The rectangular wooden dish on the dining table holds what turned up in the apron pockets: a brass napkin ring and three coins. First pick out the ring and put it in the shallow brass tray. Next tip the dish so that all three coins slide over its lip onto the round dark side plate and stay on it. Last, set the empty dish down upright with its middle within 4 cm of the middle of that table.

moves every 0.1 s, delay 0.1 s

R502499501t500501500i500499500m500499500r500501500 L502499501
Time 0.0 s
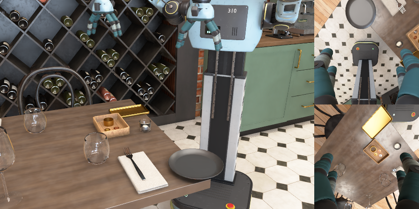C522 R441548569501600499594499465112t519434631i519566631m481566631r481434631e471491640 L533548495500600500406500535112t519566631i519434631m481434631r481566631e608500508

R505504507500499500500t500512500i500488500m500488500r500512500
R510511516500497500500
R515523524500494500500t500511500i500489500m500489500r500511500
R519534529500490500500t500511499i500490499m500490499r500510499
R518546523500486500500t500511500i500489500m500489500r500511500 L501500501
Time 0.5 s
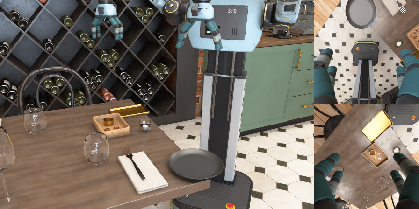C522 R446558578501600499596499473083t519451631i519550631m481550631r481450631e475493647 L533547495500600500406500535112t519566631i519434631m481434631r481566631e608500508

R515554510500482500500t500511500i500489500m500489500r500511500
R509558492500480500500t500512500i500489500m500489500r500511500
R504557476501479500500t500505500i500490500m500490500r500510500
R499554465500480500500t500505500i500496500m500496500r500504500
R496550459500481501500i500496500m500496500r500504500
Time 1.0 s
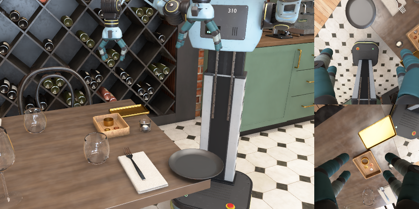C522 R448581572502600500600498501059t519463631i519538631m481538631r481462631e466500642 L533548495500600500406500535112t519566631i519434631m481434631r481566631e608500508

R494548457499483501500t500509499i500489499m500489499r500511499
R494547456499484501500t500501500i500499500m500499500r500501500
R493546457499485501500i500500499m500500499r500500499
R493545459499486501500i500503500m500503500r500497500
R493544465499487501500
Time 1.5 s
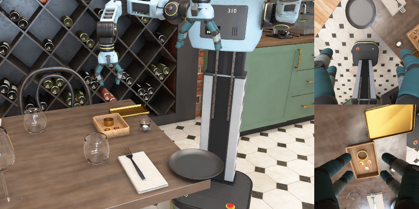C522 R445603553502600500596498527053t519465631i519535631m481535631r481465631e451529627 L533548495500600500406500535112t519566631i519434631m481434631r481566631e608500508

R495541473499489501500
R497536482499491502500e502537481
R499530489499493502500e503525487
R500520494e502515491
R500510498
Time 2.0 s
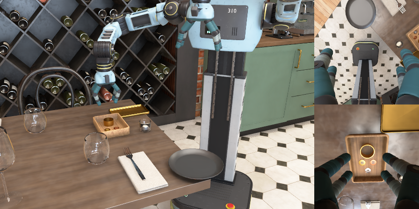C522 R443619544502600500592499540054t519465631i519535631m481535631r481465631e452547619 L533548495500600500406500535112t519566631i519434631m481434631r481566631e608500508

hold
R501500500
R501499500500500500500
hold
hold
R501499501
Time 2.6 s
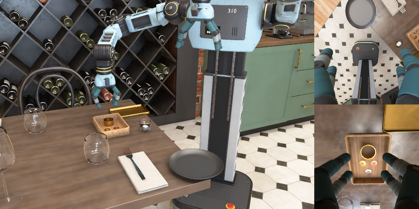C522 R443620544501600500592499540054t519465631i519535631m481535631r481465631e452548619 L533548495500600500406500535112t519566631i519434631m481434631r481566631e608500508

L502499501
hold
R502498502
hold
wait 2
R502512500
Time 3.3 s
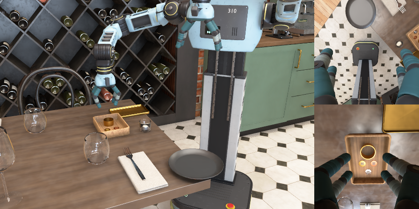C522 R443619544501600500592499540054t519465631i519535631m481535631r481465631e452547619 L533548495500600500406500535112t519566631i519434631m481434631r481566631e608500508

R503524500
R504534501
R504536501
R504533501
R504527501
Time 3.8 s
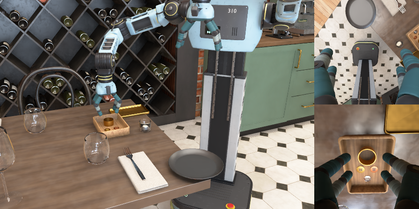C522 R444633544502600500592498540054t519465631i519535631m481535631r481465631e454554617 L533548495500600500406500535112t519566631i519434631m481434631r481566631e608500508

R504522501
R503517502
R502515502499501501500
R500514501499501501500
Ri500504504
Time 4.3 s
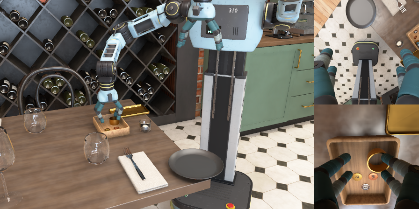C522 R445637545502600501592497540051t519465631i519532628m481535631r481465631e455557615 L534547495499600500406499535112t519566631i519434631m481434631r481566631e608500508

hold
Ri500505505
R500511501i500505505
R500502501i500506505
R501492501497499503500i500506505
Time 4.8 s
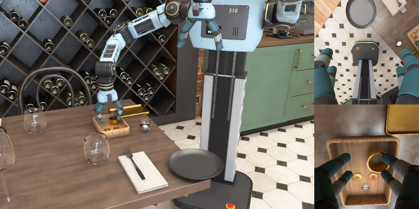C522 R445637544503600502592496540051t519465631i519532630m481535631r481465631e455557615 L534548495500600500406499535112t519566631i519434631m481434631r481566631e608500508

R501487501498495502500i500507504
R503484501498488502500
R504483501499480501500i500500499
R505485501500474500500i500497498
R505489500502470499500
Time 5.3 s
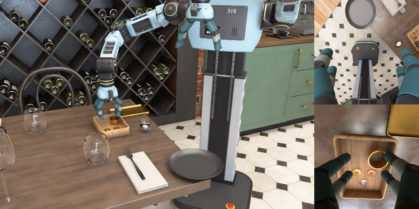C522 R446631545502600501581498558056t519465631i519537633m481535631r481465631e453553617 L533547495500600500406500535112t519566631i519434631m481434631r481566631e608500508

R504492500502468499500i500498498
R505494501502467499500
R506495501502467500500
R507496501502467500500
R506497501502467499500
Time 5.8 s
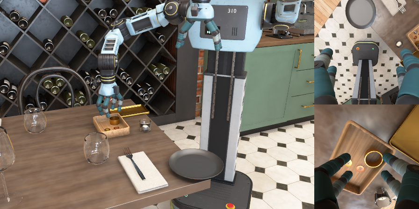C522 R448628545501600505542495591054t519465631i519535631m481535631r481465631e453552616 L533548495500600500406500535112t519566631i519434631m481434631r481566631e608500508

R506498501502467499500
R505499501502468499500
R505500501501468499500
R505501502501469499500
R505501502501471500500
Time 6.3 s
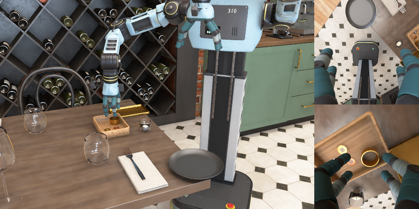C522 R450628545499600508492492599054t519465631i519535631m481535631r481465631e453552615 L533548495500600500406500535112t519566631i519434631m481434631r481566631e608500508

R504502501502474500500
R503502501501479500500
R501502501501483500500
R501501501501489500500
hold
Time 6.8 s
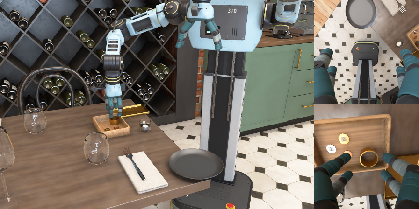C522 R450629546497600509462490592054t519465631i519535631m481535631r481465631e453553615 L533548495500600500406500535112t519566631i519434631m481434631r481566631e608500508

hold
hold
R501508502
R501516503
R501522503
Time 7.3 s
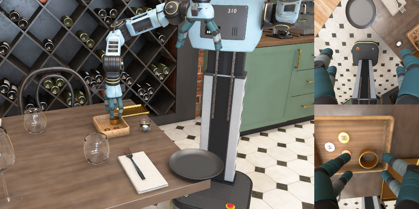C522 R450632546497599510460490591054t519465631i519535631m481535631r481465631e453554614 L533548495500600500406500535112t519566631i519434631m481434631r481566631e608500508

R501521502
R501518501499500500500
R502514501
R501508501
hold
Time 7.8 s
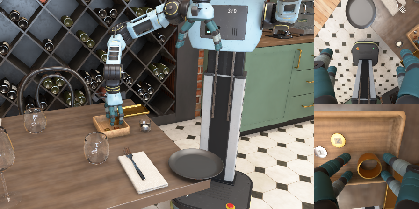C522 R450640546497600509460490591054t519465631i519535631m481535631r481465631e455557613 L533548495500600500406500535112t519566631i519434631m481434631r481566631e608500508

hold
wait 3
Rt500512500i500488500m500488500r500512500
hold
Rt500512500i500488500m500488500r500512500
Rt500511500i500488500m500487500r500512500
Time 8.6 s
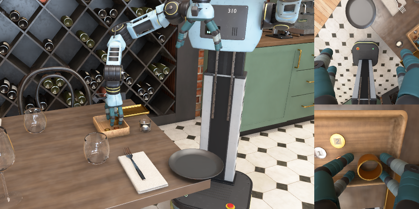C522 R450640546497600509460490591035t519475631i519526631m481527631r481474631e455557613 L533548495500600500406500535112t519566631i519434631m481434631r481566631e608500508

Rt500506500i500495500m500494500r500505500
Rt500505500i500495500m500494500r500506500
Rt500504498i500495498m500494498r500505498
R501500501t500509496i500488495m500487495r500513495
Rt500513494i500481492m500480491r500520492
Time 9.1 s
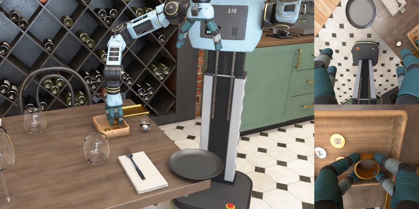C522 R450640546497600509460491591022t519482631i519520631m481520632r481480631e455557613 L533548495500600500406500535112t519566631i519434631m481434631r481566631e608500508

Rt500513495i500480492m500479491r500520492
hold
R502497500m500480492
R502492500
R502484500
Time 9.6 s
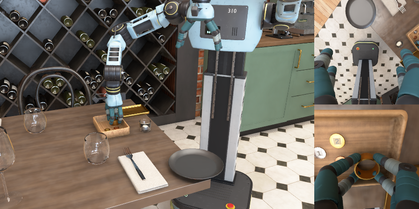C522 R450640546497600509460490591019t519483630i519519630m481519631r481481631e455557614 L533548495500600500406500535112t519566631i519434631m481434631r481566631e608500508

R502473503
R503461507500501500500
R506454517500506500500
R510453528500513500500
R514460538499518499500
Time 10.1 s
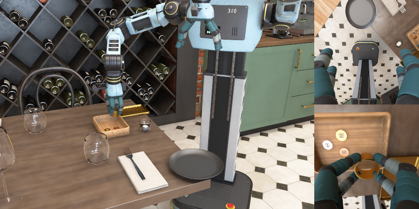C522 R451625550497600508464491593019t519483630i519519630m481519631r481481631e452545620 L533548495500600500406500535112t519566631i519434631m481434631r481566631e608500508

R516471543499521499500
R517484545499523499500
R516495546500523499500
R515503543499523499500
R514509539499522499500
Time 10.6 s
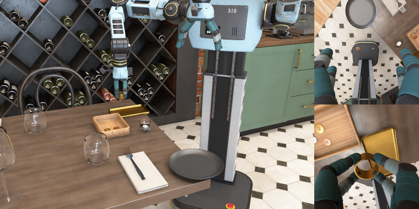C522 R458616569499600507495493600019t519483630i519519630m481519631r481481631e454519631 L533548495500600500406500535112t519566631i519434631m481434631r481566631e608500508

R513513532499520499500
R510515525499517499500
R507515517500514499500
R505515510500511499500
R503512505500508500500
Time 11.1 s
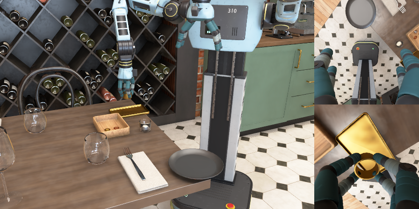C522 R462623580502600505523495597019t519483630i519519630m481519631r481481631e455514633 L533548495500600500406500535112t519566631i519434631m481434631r481566631e608500508

hold
hold
hold
hold
R501509501
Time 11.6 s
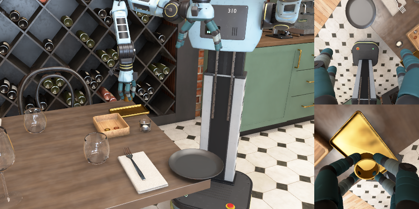C522 R462625581502600505528495596019t519483630i519519630m481519631r481481631e455515632 L533548495500600500406500535112t519566631i519434631m481434631r481566631e608500508

R500519501
R501526501
R500526500
R501524500
R501521501
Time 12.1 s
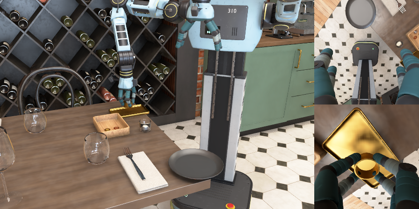C522 R462637581502600505528495596019t519483630i519519630m481519631r481481631e453524630 L533548495500600500406500535112t519566631i519434631m481434631r481566631e608500508

R501517501
R501513501
hold
hold
hold
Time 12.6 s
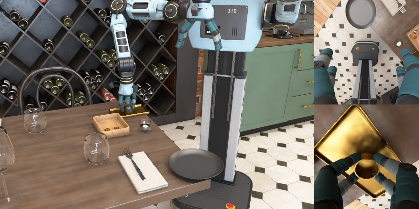C522 R462641581502600505528495596019t519483630i519519630m481519631r481481631e452529630 L533548495500600500406500535112t519566631i519434631m481434631r481566631e608500508

Rt499508497i501486495m501485494r501515494
Rt500503499i500495498m500495498r500505498
Rt500499500i500501500m500501500r500499500
R501500500t500497500i500503500m500503500r500497500
Rt500495500i500505500m500505500r500495500
Rt499483500i500517500m500516500r500484500
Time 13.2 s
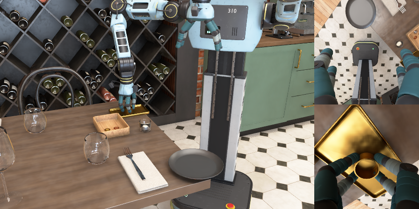C522 R462641581502600505528495596029t519478631i519523631m481523631r481477631e452529630 L533548495500600500406500535112t519566631i519434631m481434631r481566631e608500508

Ri500515500r500486500
Rt499489500i500510500m500510500r500490500
Rt500497500r500497500
Rr500499500
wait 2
R501497501
R501489499
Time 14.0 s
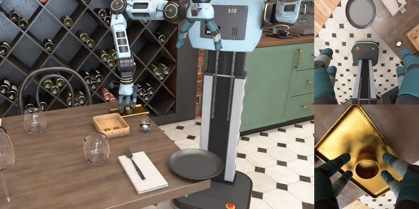C522 R462641581502600505528495596054t519465631i519535631m481535631r481465631e452529630 L533548495500600500406500535112t519566631i519434631m481434631r481566631e608500508

R500479496500501500500
R497469487501505501500
R493464476502510501500
R487465463504515502500
R483470453505518502500
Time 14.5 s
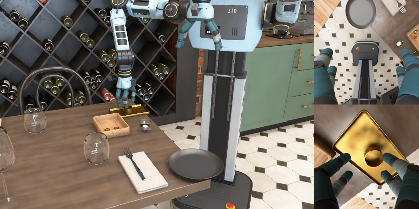C522 R460628573501600507538493592054t519465631i519535631m481535631r481465631e453526630 L533548495500600500406500535112t519566631i519434631m481434631r481566631e608500508

R479475446505519503500
R478480442505520503500
R479484441505520503500
R480489441505520503500e505553446
R480494440505520504500
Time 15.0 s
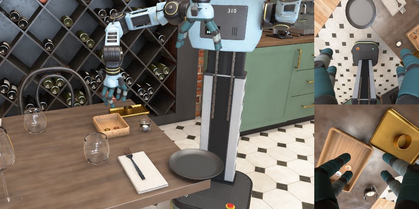C522 R449620548501599515564488576054t519465631i519535631m481535631r481465631e452549615 L533548495500600500406500535112t519566631i519434631m481434631r481566631e608500508

R480498439505520504500
R482502444505520504500
R484504451505519504500
R488505463504517505500
R492506473503514504500
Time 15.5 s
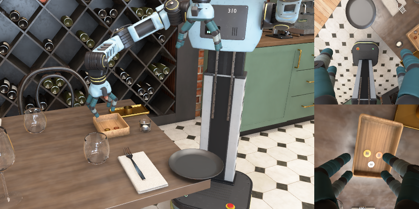C522 R440621523503597523585485550054t519465631i519535631m481535631r481465631e459559586 L533548494500600500406500535112t519566631i519434631m481434631r481566631e608500508

R496507484502511504500
R499507492502509503500
R501505497
hold
hold
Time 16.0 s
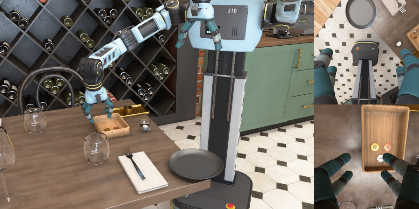C522 R440624520503597525590486541054t519465631i519535631m481535631r481465631e463559578 L533548495500600500406500535112t519566631i519434631m481434631r481566631e608500508

hold
hold
R501509501t500512500i500488500m500488500r500512500
R501520501
R500528502500501500500t500508500i500492500m500492500r500508500
R500529502t500507498i500488497m500488497r500512497
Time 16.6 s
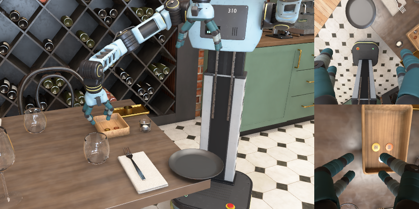C522 R439628520503597525590486541035t519475631i519526631m481526631r481474631e465561577 L533548495500600500406500535112t519566631i519434631m481434631r481566631e608500508

R500526503t500502500i500497500m500497500r500503500
R501523503t500509498i500487497m500486496r500514496
R502518503t500499501i500502501m500501501r500499501
R502514502500500501500m500503501
R501508502t500496501i500505502r500494502
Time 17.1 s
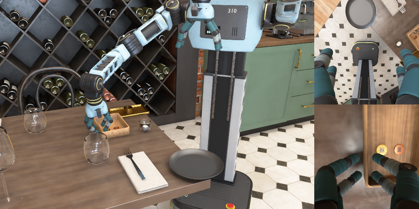C522 R439640521504597525591486540024t519479631i519519630m481519630r481481630e469563574 L533548495500600500406500535112t519566631i519434631m481434631r481566631e608500508

hold
hold
hold
Rt500504500i500495500m500496500r500505500
hold
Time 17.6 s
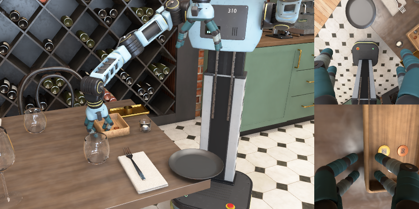C522 R439641521503597525591487540024t519480631i519520631m481520631r481480631e469563573 L533548495500600500406500535112t519566631i519434631m481434631r481566631e608500508

Rt500504500i500495500m500496500r500505500
Rt500504500i500495500m500496500r500505500
Rt500504500i500495500m500496500r500505500
Rt500504500i500495500m500496500r500505500
Rt500504500i500495500m500496500r500505500
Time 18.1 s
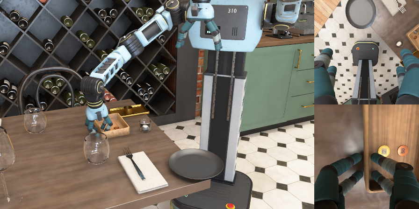C522 R439641521503597525591487540012t519485631i519513631m481515631r481487631e469563573 L533548495500600500406500535112t519566631i519434631m481434631r481566631e608500508

Rt500504500i500495500m500496500r500505500
Rt500504500i500495500m500496500r500505500
Rt500504500i500495500m500496500r500500499
Rt500504500i500500499m500496500r500500499
R502499501t500499500i500500499m500496500
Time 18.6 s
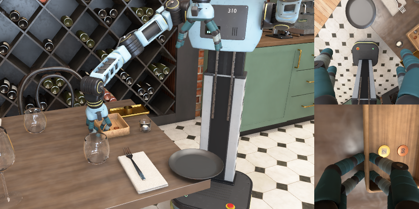C522 R439641521503597525591487540005t519489631i519510631m481509631r481489631e469563573 L533548495500600500406500535112t519566631i519434631m481434631r481566631e608500508

Rt500499500m500496500
Rt500506498i500489496m500492497r500509497
R502498501t500518491i500474486m500478487r500525487
R502491500t500526484i500463473m500465473r500537474
R504483498499501500500t500527483i500461470m500463470r500538471
R510472492498503499500
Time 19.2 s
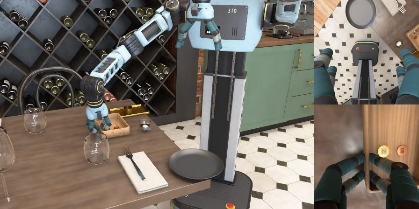C522 R440638520503597525591487539000t519492630i519508631m481507630r481492630e468563575 L533548495500600500406500535112t519566631i519434631m481434631r481566631e608500508

R517466486496506498500t500525484r500536472
R527462476494509496500
R534463468492511495500
R540467462490512493500
R543472459490511492500
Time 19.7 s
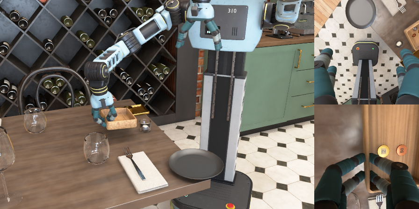C522 R451624509511598514595486529000t519492630i519508631m481507630r481492630e466561575 L533548495500600500406500535112t519566631i519434631m481434631r481566631e608500508

R543476457489511492500
R544478456489511492500
R545482455489511492500
R546484455488510492500
R546485455488510492500
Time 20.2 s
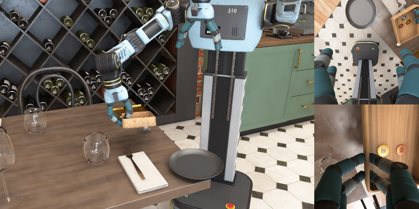C522 R471615488523597494596478515000t519493630i519508631m481507630r481492630e472561567 L533548495500600500406500535112t519566631i519434631m481434631r481566631e608500508

R546486455487510491500
R546488453487510491500e525502480
R546490452486510491500e528502478
R546492452486510490500
R546494453485510490500t500524485i500461469r500536473
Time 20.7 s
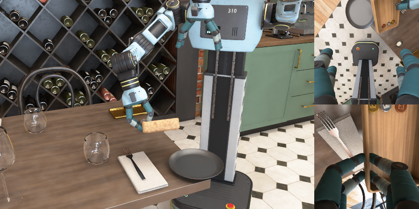C522 R494610463535588469594465505000t519493630i519508631m481507630r481492630e483561558 L533548495500600500406500535112t519566631i519434631m481434631r481566631e608500508

R545496455483511490500
R544498457482511490500
R541499461482511489500
R536500466483510489500
R528503475484509491500
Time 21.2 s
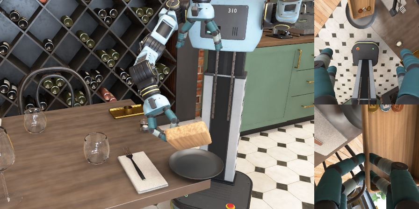C522 R511609446540573445588452502000t519492630i519508631m481507630r481492630e494563553 L533548495500600500406500535112t519566631i519434631m481434631r481566631e608500508

R519506483486508492500
R511507490488506494500
R507506496490505495500
R503504499
hold
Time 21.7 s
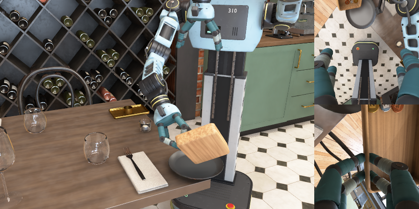C522 R516612440541558430583445502000t519492630i519508631m481507630r481492630e498568555 L533548495500600500406500535112t519566631i519434631m481434631r481566631e608500508

hold
R501499502499500499500
hold
hold
R503497506496498502500
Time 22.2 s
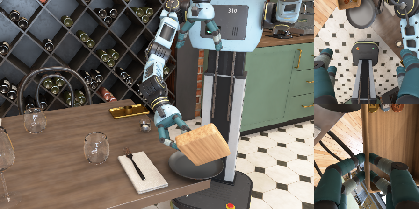C522 R516612439541557429583444503000t519492630i519508631m481507630r481492630e498569555 L533548494500600500406500535112t519566631i519434631m481434631r481566631e608500508

R506496510491497505500
R508495514487495508500
R508494516484494510500
R507495517482494511500i500461468m500463470r500535474
R505497518482495512500
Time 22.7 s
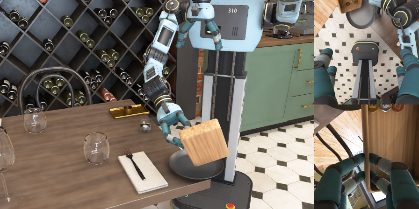C522 R519610444539548421589458519000t519492630i519508631m481507630r481492630e495578565 L533548495500600500406500535112t519566631i519434631m481434631r481566631e608500508

R504498519482496512500
R503498519482497512500
R503499519482498511500
R503499519482499511500
R503498518483500511500
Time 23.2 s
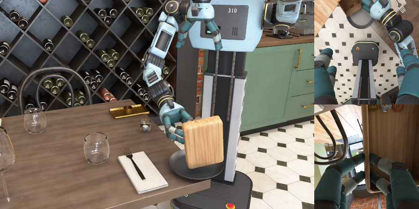C522 R520609452535531412593482531000t519492630i519508631m481507630r481492630e492586577 L533548495500600500406500535112t519566631i519434631m481434631r481566631e608500508

R503496517484501510500
R502495516486501508500
R503495515486501505500
R502498515486501501500
R500503516485502498500
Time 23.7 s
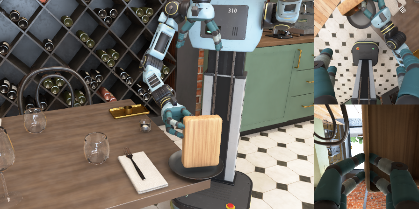C522 R521608459531514406595500531000t519492630i519508631m481507630r481492630e488587585 L533548495500600500406500535112t519566631i519434631m481434631r481566631e608500508

R495506518486503496500
R495505519486502496500
R497503518485501496500
R498502516485501496500
R498503515485501496500
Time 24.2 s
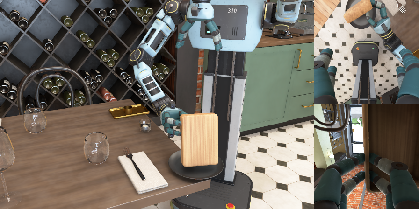C522 R518610467527488405596501527000t519492630i519508631m481507630r481492630e479581584 L533548495500600500406500535112t519566631i519434631m481434631r481566631e608500508

R498503514486501496500
R499503512488501496500
R499503511490500497500t499524486i500461467
R500501507493500498500
hold
